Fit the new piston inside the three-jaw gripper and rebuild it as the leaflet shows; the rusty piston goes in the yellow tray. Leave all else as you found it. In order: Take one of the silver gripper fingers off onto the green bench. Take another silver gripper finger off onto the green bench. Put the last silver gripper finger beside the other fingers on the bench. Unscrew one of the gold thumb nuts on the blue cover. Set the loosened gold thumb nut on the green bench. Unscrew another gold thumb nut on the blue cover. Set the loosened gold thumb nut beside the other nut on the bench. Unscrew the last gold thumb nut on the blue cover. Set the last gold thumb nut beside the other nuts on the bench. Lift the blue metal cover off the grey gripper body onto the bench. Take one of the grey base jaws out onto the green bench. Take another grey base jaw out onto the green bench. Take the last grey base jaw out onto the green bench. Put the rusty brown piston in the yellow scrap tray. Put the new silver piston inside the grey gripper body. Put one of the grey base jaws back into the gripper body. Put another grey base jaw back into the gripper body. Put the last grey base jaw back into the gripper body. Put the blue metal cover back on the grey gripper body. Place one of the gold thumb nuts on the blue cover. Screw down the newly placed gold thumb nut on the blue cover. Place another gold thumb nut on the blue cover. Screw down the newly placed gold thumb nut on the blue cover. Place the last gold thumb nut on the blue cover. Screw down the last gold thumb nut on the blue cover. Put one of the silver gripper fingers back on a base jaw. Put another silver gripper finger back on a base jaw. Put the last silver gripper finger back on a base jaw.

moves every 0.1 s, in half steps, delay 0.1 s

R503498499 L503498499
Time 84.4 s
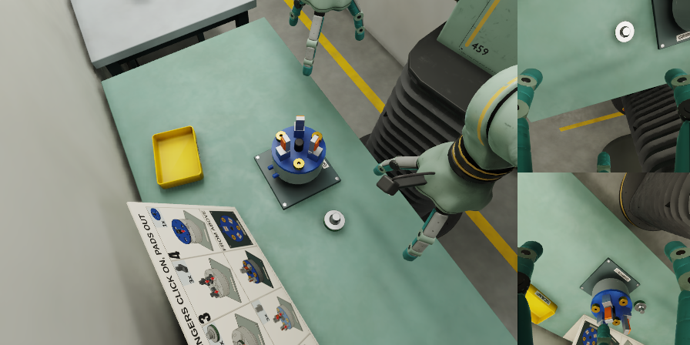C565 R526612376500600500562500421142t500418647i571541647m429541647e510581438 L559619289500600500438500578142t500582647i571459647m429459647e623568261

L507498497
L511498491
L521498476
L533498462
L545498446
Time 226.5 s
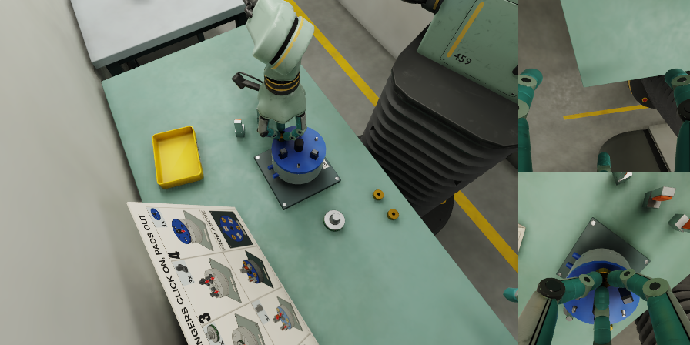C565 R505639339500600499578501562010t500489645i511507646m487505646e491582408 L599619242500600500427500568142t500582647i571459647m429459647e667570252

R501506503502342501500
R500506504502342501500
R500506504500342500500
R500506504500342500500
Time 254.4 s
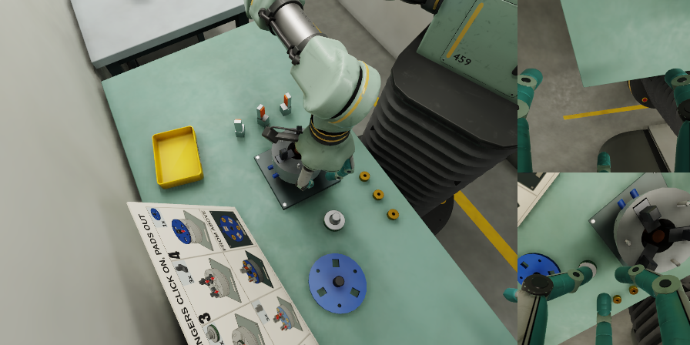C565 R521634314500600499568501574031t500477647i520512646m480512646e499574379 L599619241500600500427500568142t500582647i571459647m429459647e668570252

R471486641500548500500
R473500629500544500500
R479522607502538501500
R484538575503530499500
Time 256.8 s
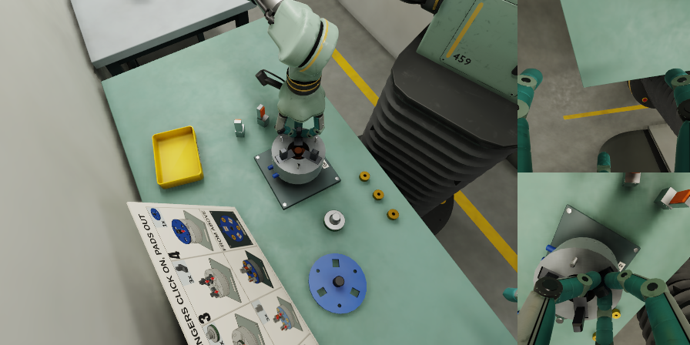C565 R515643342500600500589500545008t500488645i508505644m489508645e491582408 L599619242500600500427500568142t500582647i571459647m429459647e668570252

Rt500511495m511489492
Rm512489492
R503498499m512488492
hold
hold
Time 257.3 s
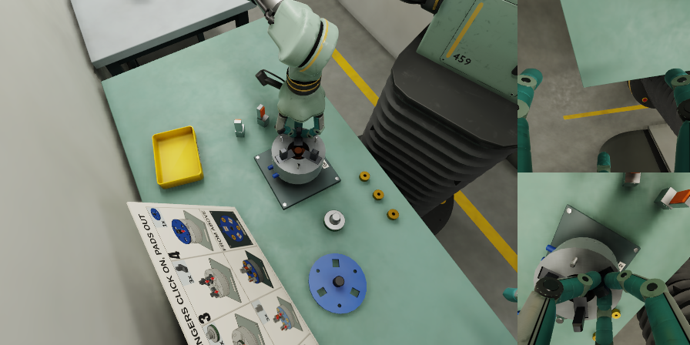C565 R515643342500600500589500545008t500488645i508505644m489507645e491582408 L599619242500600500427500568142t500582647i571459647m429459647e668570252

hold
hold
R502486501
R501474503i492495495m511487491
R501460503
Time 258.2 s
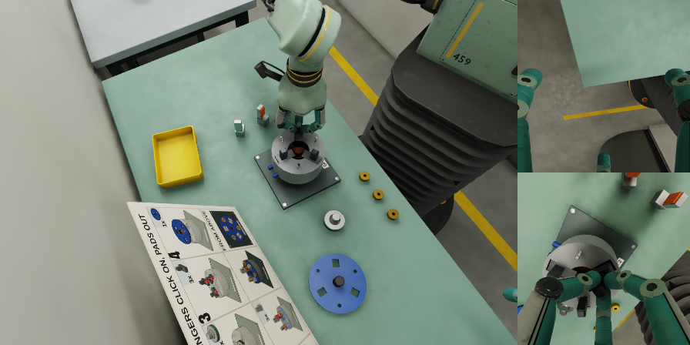C565 R514635343500600500589500545008t500487646i508504644m488506645e492577410 L599619242500600500427500568142t500582647i571459647m429459647e668570252

R410466562
R395492574
R389510578
R389526578t499513493i494496496m512487491
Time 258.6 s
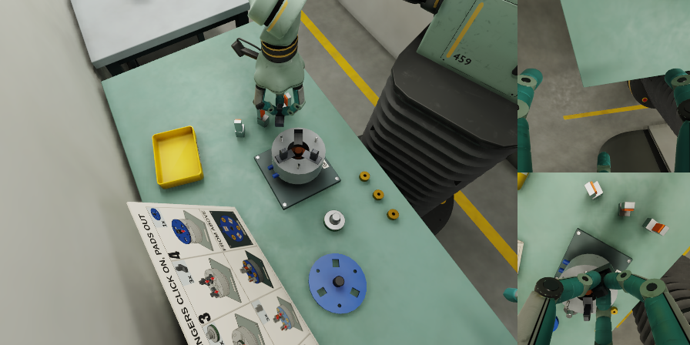C565 R503630350501600500589499545008t500487646i508504644m488506645e492577420 L599619242500600500427500568142t500582647i571459647m429459647e668570252

R392536577
R395548574
R399556571t499512493i495496497
R404568567
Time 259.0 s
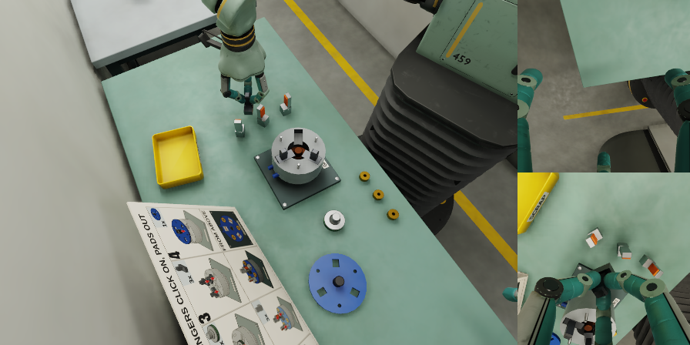C565 R485635362501600500589499545008t500487646i508504644m488506645e493581432 L598619242500600500427500568142t500582647i571459647m429459647e668570252

R410578562
R421590556
R436596546
R458590533t499512494i496497498m512486491
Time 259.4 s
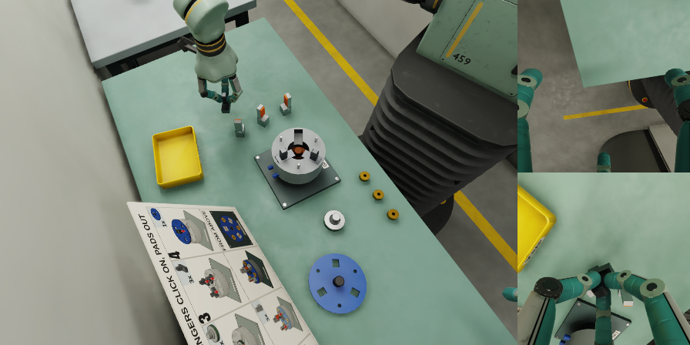C565 R470647372501600500589499545008t500487645i508504644m488506645e493588438 L598619242500600500427500568142t500582647i571459647m429459647e667570252

R475578521
R489558511
R499542504
R502524501
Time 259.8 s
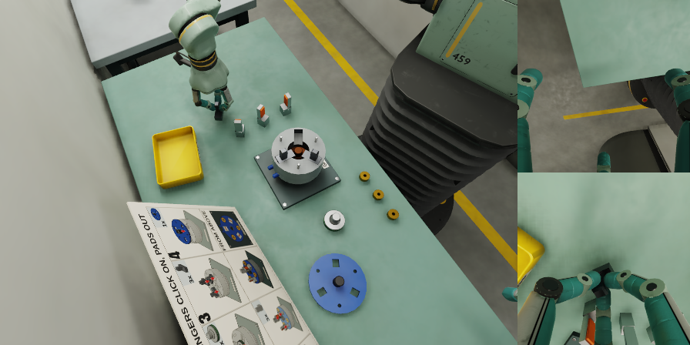C565 R464662376501600500589499545008t500487645i508504644m488506645e493595440 L598619242500600500427500568142t500582647i571459647m429459647e667570252

R502510501
hold
hold
Rt499510495i497498498m510491493
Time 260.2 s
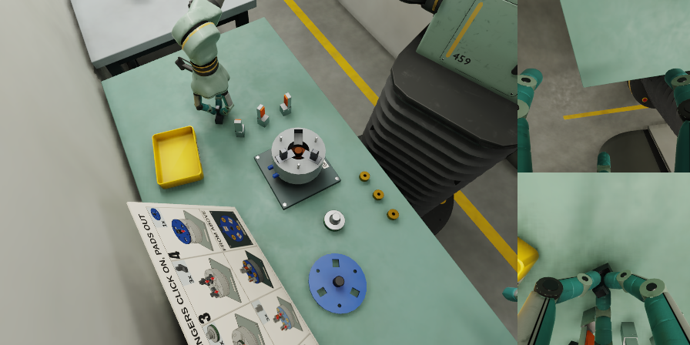C565 R464664376500600500589500545008t500487645i508504645m488506645e493595440 L598619242500600500427500568142t500582647i571459647m429459647e667570252

Rt500503499i499499500m503496498
Rt500499500i501500500m499500500
Rt500498500i502501500m498501500
Rt500497500i503502500m497501500
Rt500496500i504502500m496501500
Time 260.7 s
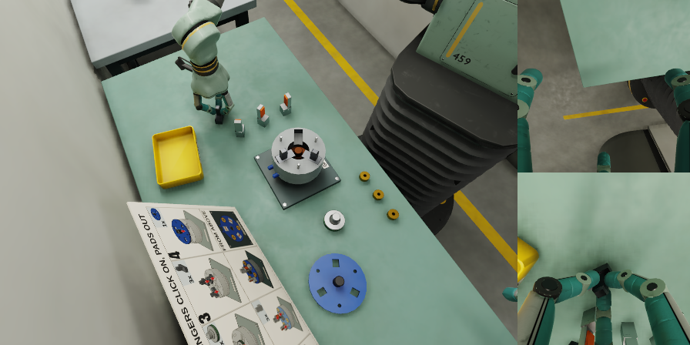C565 R464664376500600500589500545011t500485646i509505645m487508646e493595440 L598619242500600500427500568142t500582647i571459647m429459647e667570252

Rt500492500i508505501m493504500
Ri508505501m495503500
Rt500496501m497503501
Rt500498501i504503501
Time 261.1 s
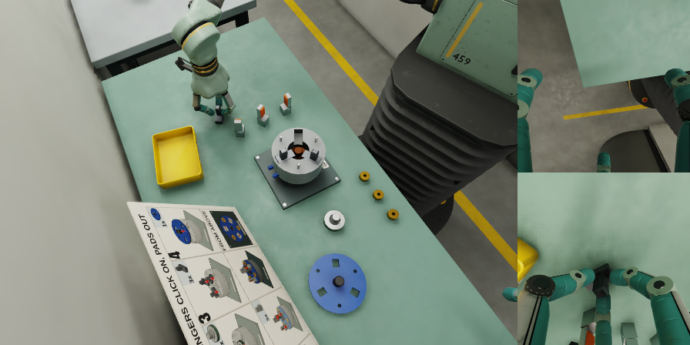C565 R464664376500600500589500545027t500478646i517510646m481511646e493595440 L598619242500600500427500568142t500582647i571459647m429459647e667570252

Rm499501501
hold
R502494501
R502482501
R504464500
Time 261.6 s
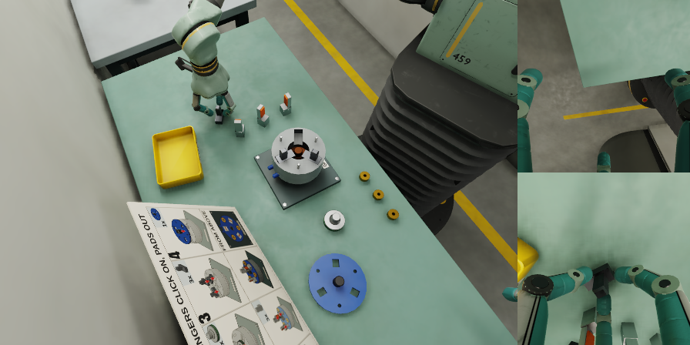C565 R464664376500600500589500545031t500477647i520512646m480512647e493595440 L598619242500600500427500568142t500582647i571459647m429459647e667570252

R508440495
R516420485
R538412461e497456473
R560414437
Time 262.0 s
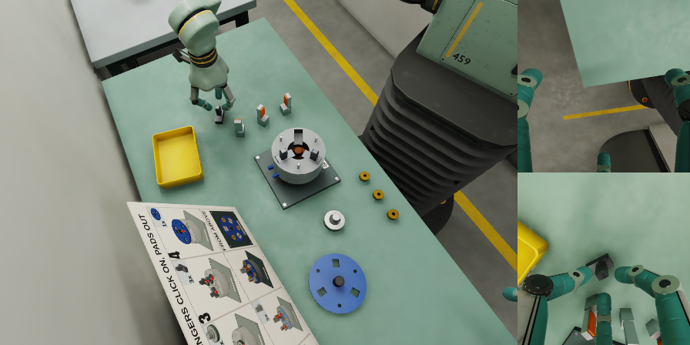C565 R465656375500600500589500545031t500477647i520512646m480512647e493593440 L598619242500600500427500568142t500582647i571459647m429459647e667570252

R578422416
R587432405
R593442400500500500500
R594448397
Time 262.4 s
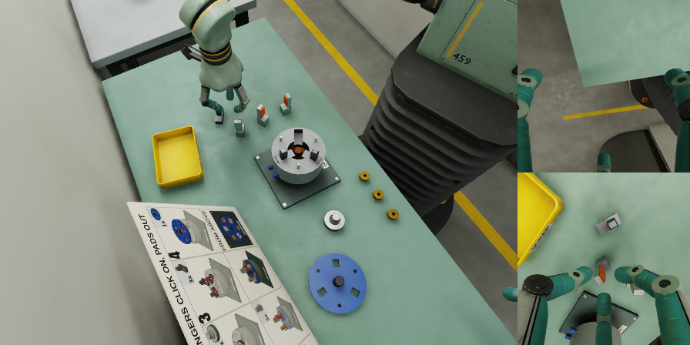C565 R478643360500600500589500545031t500477647i520512646m480512647e492584429 L598619242500600500427500568142t500582647i571459647m429459647e667570252

R596454397
R597456395
R599462396
R596470397
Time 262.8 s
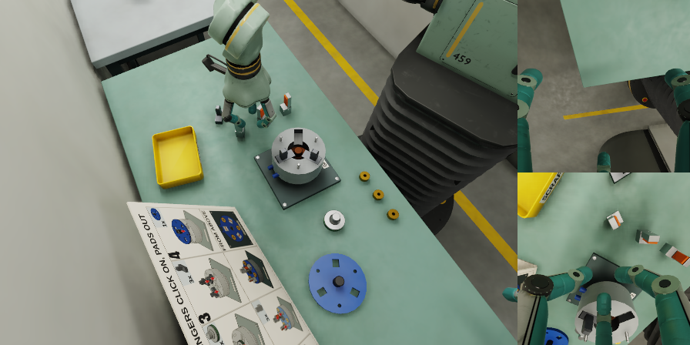C565 R491637346500600500589500545031t500477647i520512646m480512647e491581418 L598619242500600500427500568142t500582647i571459647m429459647e667570252

R589488405
R575506419
R550526446
R528536472
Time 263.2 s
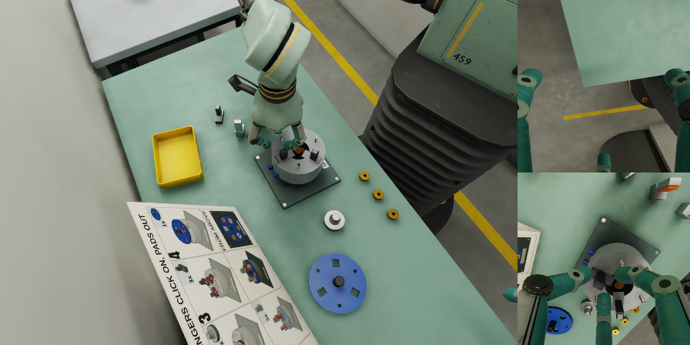C565 R504635331500600501589500545031t500477647i520512646m480512647e492578402 L599619241500600500427500568142t500582647i571459647m429459647e667570252

R512542492
R504538501
R501526503
hold
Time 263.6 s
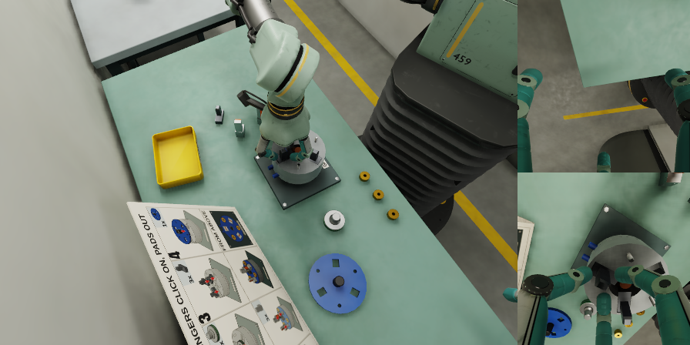C565 R506642329500600500589500545031t500477647i520512646m480512647e492582397 L599619242500600500427500568142t500582647i571459647m429459647e668570252

R501504503
Rt500505500i497498500m504498500
Rt500512500i490494500m510494500
Rt500512500m511494500
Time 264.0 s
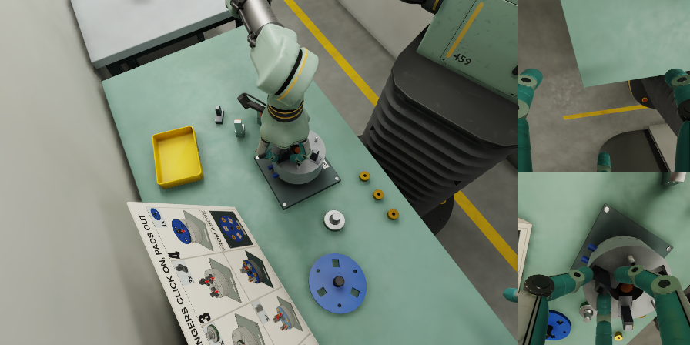C565 R507643329500600500589500545023t500481647i517510647m483510647e491583398 L599619242500600500427500568142t500582647i571459647m429459647e668570252

Rt500503499i497498499m504498499
Rt500505497i493496496m507496496
Rt500509494i488493492m513492491
Rt500511494i485492491m515491490
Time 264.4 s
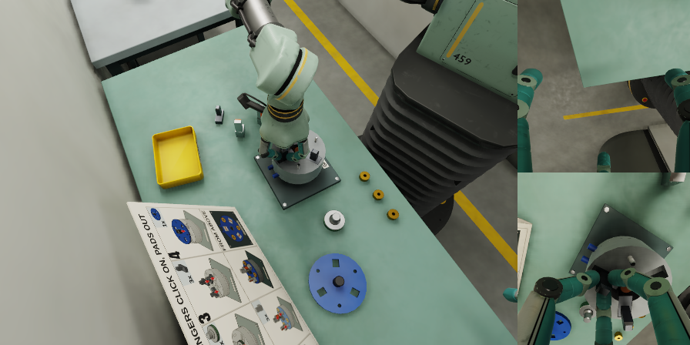C565 R506643329500600500589500545012t500487646i512507646m488507646e491583398 L599619242500600500427500568142t500582647i571459647m429459647e668570252

hold
Rt500504498i491497495m509497495
Ri491497496m510498496
hold
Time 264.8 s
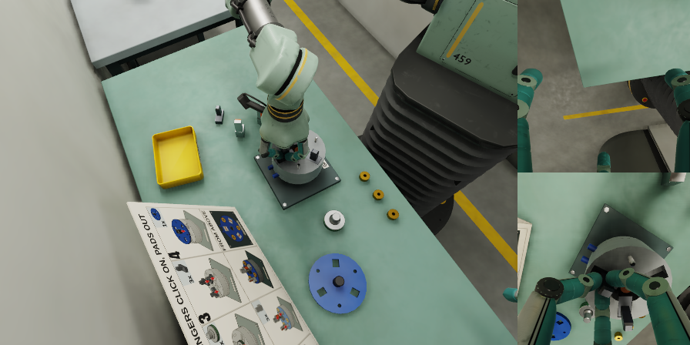C565 R506643329500600500589500545008t500489644i511505645m488505645e491583398 L599619242500600500427500568142t500582647i571459647m429459647e668570252

hold
R501484503m510498495
R501472503i490497495
R501454503
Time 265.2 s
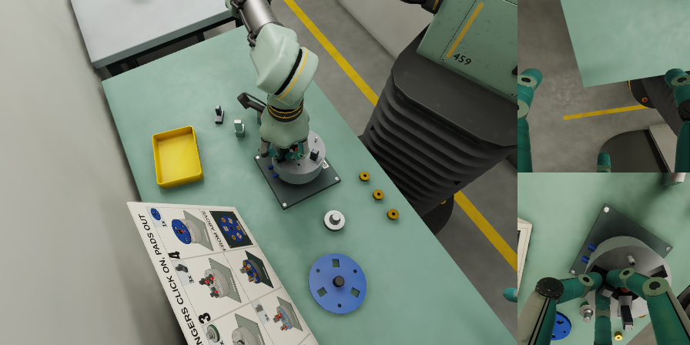C565 R506642329500600500589500545009t500489644i512505645m488505645e491583398 L599619242500600500427500568142t500582647i571459647m429459647e668570252

R499442508
R486432531500496500500i489497494m511498495
R469432561500494500500t500505498i487496493m513498494
R450450594500492500500t500506497i486495492m515497492
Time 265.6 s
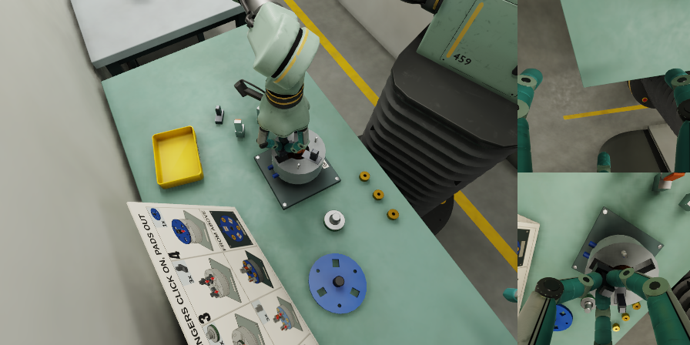C565 R505633332500600500589500546008t500490644i512506645m489506645e492577402 L599619241500600500427500568142t500582647i571459647m429459647e668570252

R439474618500492500500t500507497i485495492
R434502629500490500500t500506497m515496492
R434522631500490500500
R434540629500490500500i485495491
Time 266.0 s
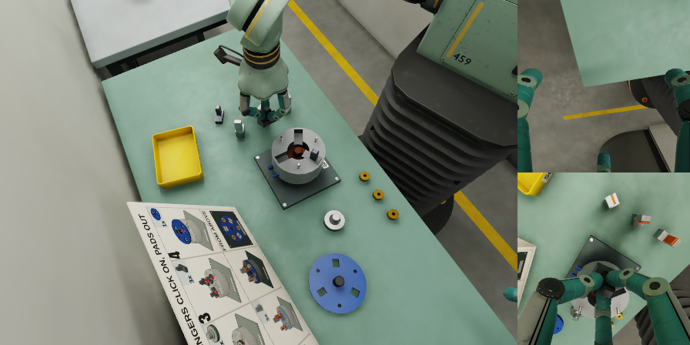C565 R496630348500600500587500550008t500490644i511506645m489506645e492577416 L599619242500600500427500568142t500582647i571459647m429459647e668570252

R436554625500490500500
R438566620502490501500i484495491m516496492e516544606
R443580613502490501500
R450594599502490501500t500505497
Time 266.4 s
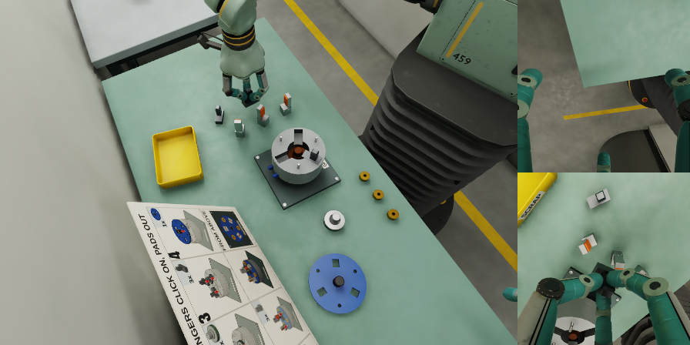C565 R485639367500600500584500554008t500490644i511506645m489506645e493583435 L598619242500600500427500568142t500582647i571459647m429459647e668570252

R461606581500490500500
R473604556500492500500
R485592535500494500500
R494572517
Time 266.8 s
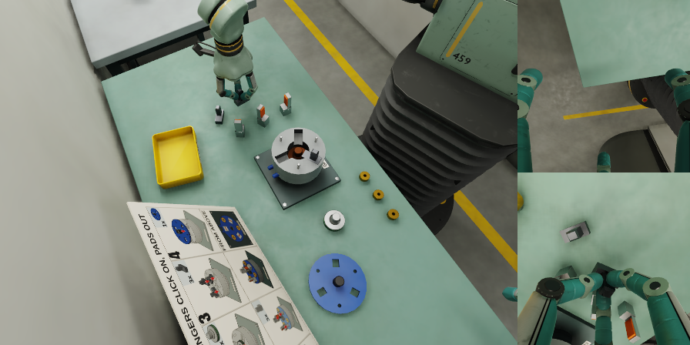C565 R479655379501600500581500559008t500490644i511506645m489506645e496592447 L598619242500600500427500568142t500582647i571459647m429459647e667570252

R500550506
R503528503t500504498i483495491m517497491
R504512501
hold
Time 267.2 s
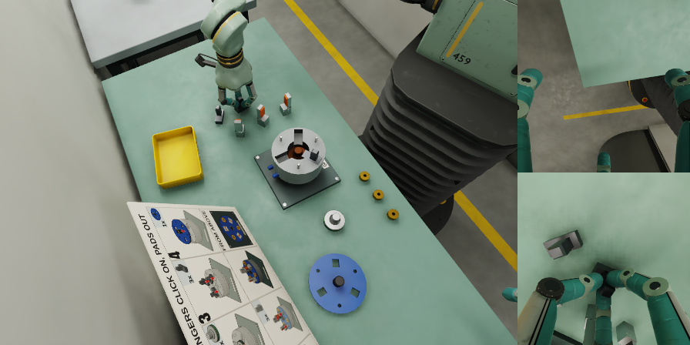C565 R478664381501600500580500559008t500490644i511506645m489506645e496596448 L598619242500600500427500568142t500582647i571459647m429459647e667570252

hold
Ri483496491
hold
Rt500503499i488496494m512496494
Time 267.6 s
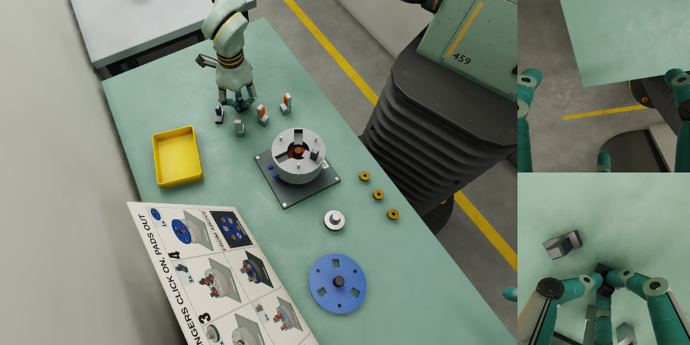C565 R478664381500600500580500559008t500490644i511506645m489506645e496596448 L598619242500600500427500568142t500582647i571459647m429459647e667570252

Rt500501499i496499498m504499498
R502496501t500499500i501500500m499500500
Rt500498500i502501500m498502500
Rt500497500i502502500m498502500
Rt500496500i503503500m497503500
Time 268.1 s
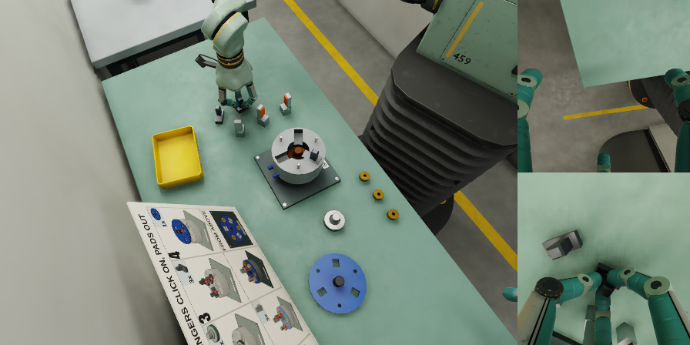C565 R478664381500600500580500559011t500488645i513506645m487506645e496596448 L598619242500600500427500568142t500582647i571459647m429459647e667570252

Rt500492501i506505501m494504501
Rt500492501
Rt500493501i504503501
Rt500496501
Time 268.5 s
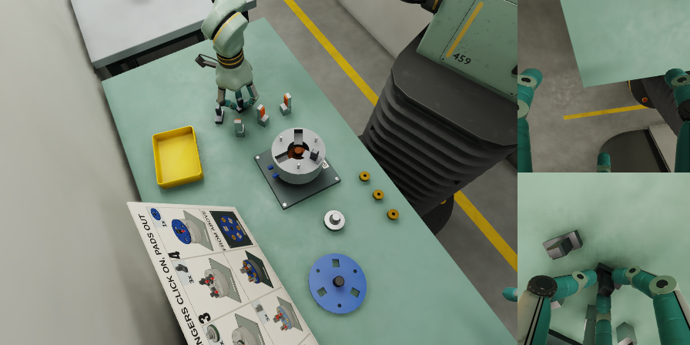C565 R478664381500600500580500559024t500481645i518510646m482510646e496596448 L598619242500600500427500568142t500582647i571459647m429459647e667570252

hold
Rm499501500
R502496501
R502484501
R502468501
R506444496
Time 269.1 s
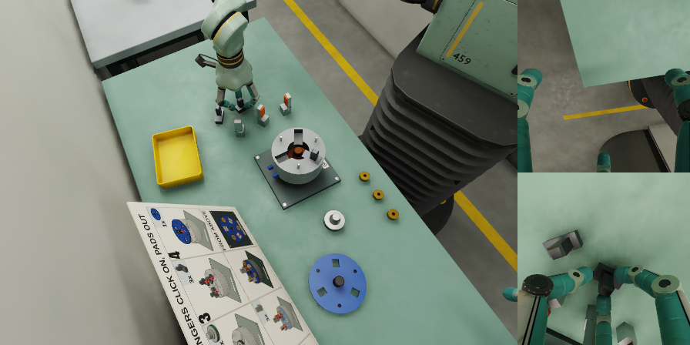C565 R478664381500600500580500559030t500477646i520511646m480512646e496596448 L598619242500600500427500568142t500582647i571459647m429459647e667570252

R512424490
R532414465500504500500
R552414441500506500500e486452448
R569422419500508500500
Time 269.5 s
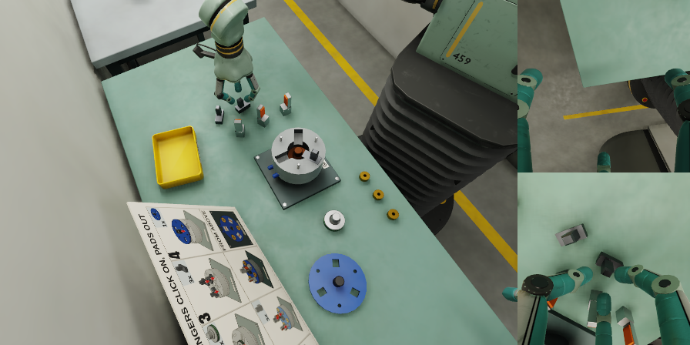C565 R481653378500600500581500559030t500477646i520511646m480512646e496591446 L598619242500600500427500568142t500582647i571459647m429459647e667570252

R579432408502510501500
R585440404502510501500
R589446401500510500500
R589450401500510500500
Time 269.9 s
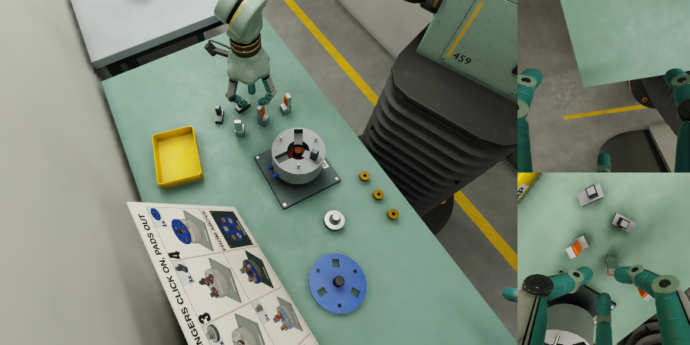C565 R492642364500600500584500555030t500477646i520511646m480512646e492583432 L598619242500600500427500568142t500582647i571459647m429459647e667570252

R589456399498508499500
R590460397498508499500
R591464395498508499500
R591470395500510500500
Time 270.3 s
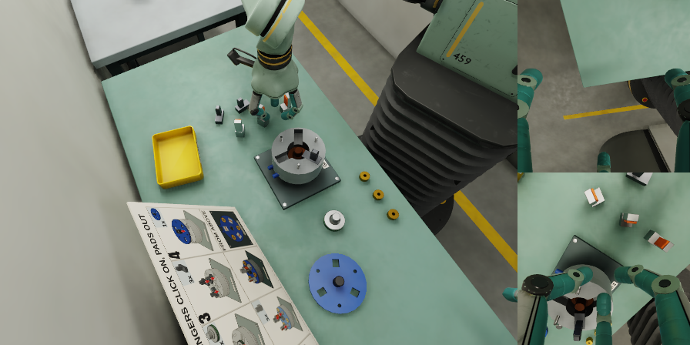C565 R504636350500600500586500551030t500477646i520511646m480512646e491579419 L598619242500600500427500568142t500582647i571459647m429459647e667570252

R590480397500510500500
R578502412500508500500
R563524430498506499500
R540540457
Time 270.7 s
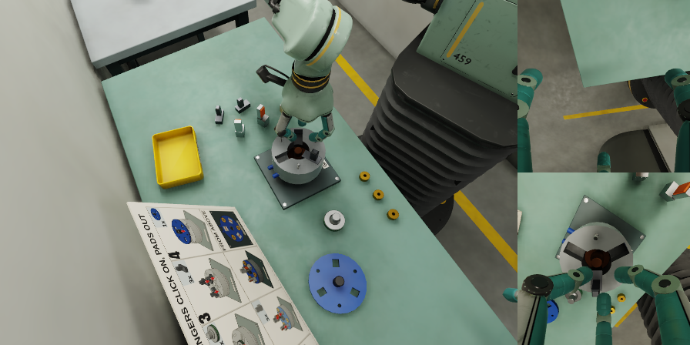C565 R518633333499600501589500546030t500477646i520511646m480512646e493576399 L599619241500600500427500568142t500582647i571459647m429459647e667570252

R519544479
R507542494
R502538501
R501524503
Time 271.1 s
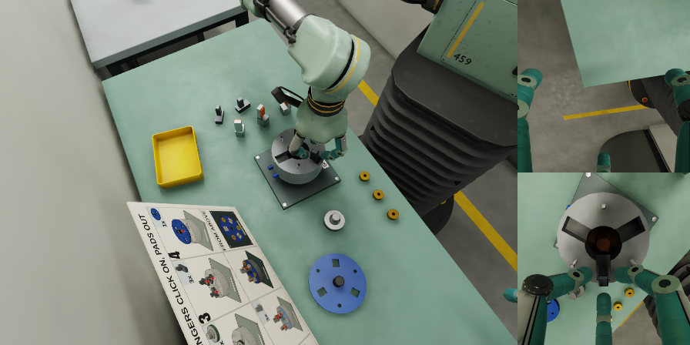C565 R523640328500600500589500545030t500477646i520511646m480512646e493581391 L599619242500600500427500568142t500582647i571459647m429459647e668570252

R501514503
hold
Rt500504500i497499500m503498500
Rt500511500i491495500m510494500
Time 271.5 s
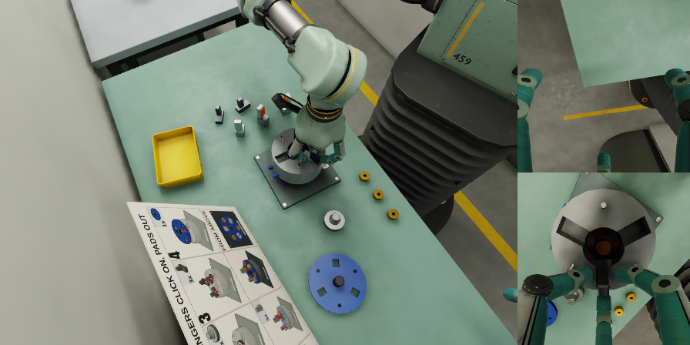C565 R523643327500600500589500545030t500477646i520511646m480512646e493582391 L599619241500600500427500568142t500582647i571459647m429459647e668570252

Rt500512500i490495500
Rt500501499i498499499m502499499
Rt500504497i494496496m506496496
Rt500509495i489493493m512493493
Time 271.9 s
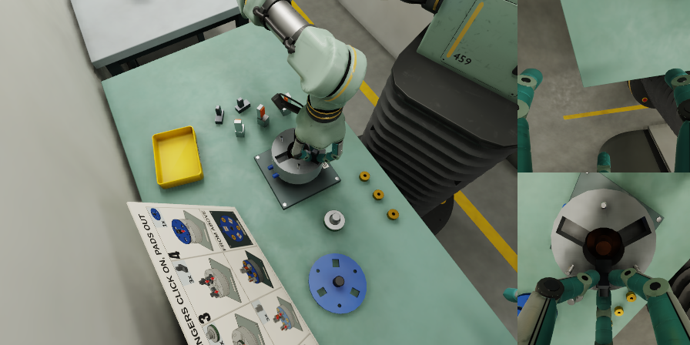C565 R523643327500600500589500545014t500486647i513508647m487508647e493582391 L599619241500600500427500568142t500582647i571459647m429459647e668570252

Rt500511495i488493493m513493493
Rt500507497i492495496m508496496
Rt500507497i492494496m506497497
Ri492493496
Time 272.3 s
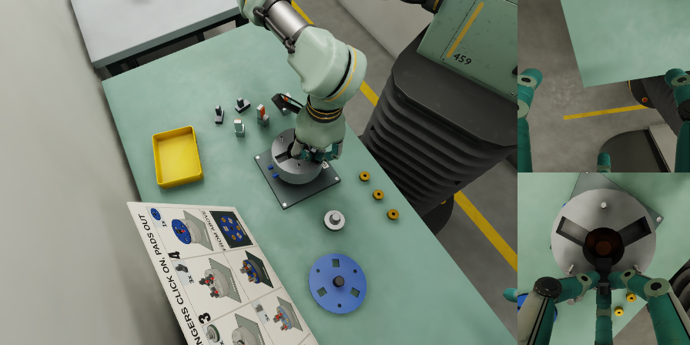C565 R523643327500600500589500545009t500487645i511508645m491506644e493582391 L599619241500600500427500568142t500582647i571459647m429459647e668570252

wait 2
R501484503
R501472503i493493495m505497497
R501454503
R499444508
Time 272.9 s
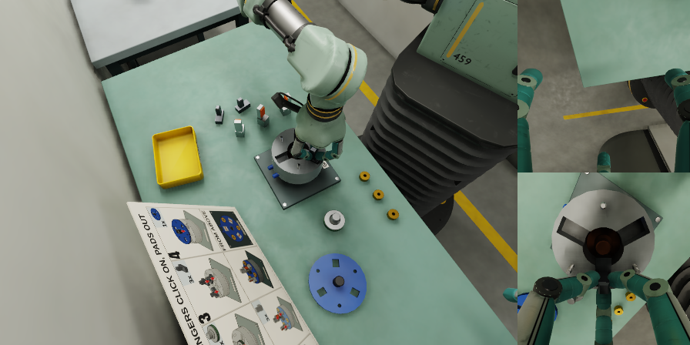C565 R523642328500600500589500545009t500486646i511507645m490506644e493581392 L599619241500600500427500568142t500582647i571459647m429459647e668570252

R489430530500496500500t500508496i493492495m506497497
R478424558500490500500t500510495i491490494m508496496
R464434591500486500500t500511495i490489493m509495495
R454454617500484500500t500511494i489489492
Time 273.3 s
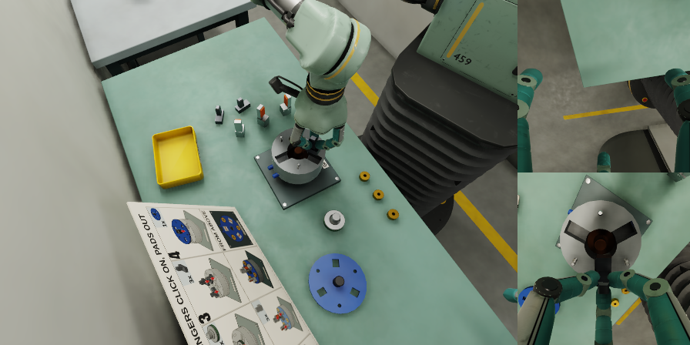C565 R521632331500600500588500547009t500486646i511507645m490505644e494576396 L599619241500600500427500568142t500582647i571459647m429459647e668570252

R447478634501484498500
R443496639500482500500
R445514640502482501500e506524648
R447528636502482501500e514532644
